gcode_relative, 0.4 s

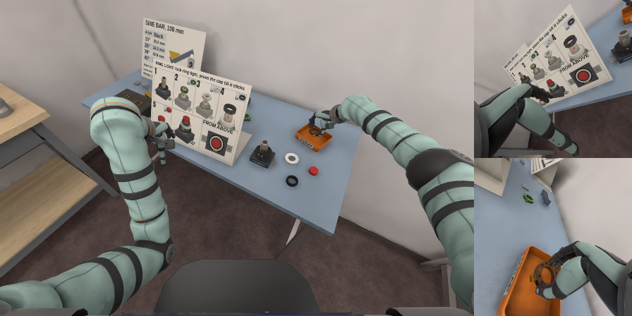R 652 -325 922, 0 1 -100, 94 34 0, 41, tips 13 11 104, 18 64 105, 3 64 105. L 432 192 1064, 0 0 -100, -100 0 0, 81, tips 13 10 103, 18 -89 104, 3 -90 105. Base. Head 0 50. Camera 91 -2 1462, 61 0 -79, 0 -100 0

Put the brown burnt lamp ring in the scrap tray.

T1 G91 G1 X1.0 Y0.5 Z-30.4 A-0.2 B0.0 C0.9 S26.2
